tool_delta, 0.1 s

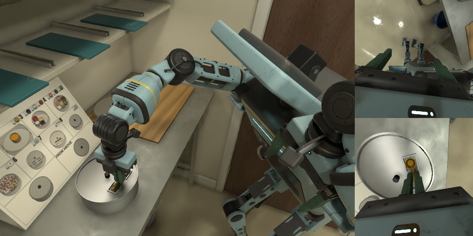R -160 637 481, -1 100 0, 92 1 -38, 7. L 231 376 297, -7 98 20, -28 -21 94, 110. Base. Camera 1582, 2 63 78, 100 -4 0

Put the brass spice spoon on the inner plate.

R500500505500500500493 L500500500 B500500500
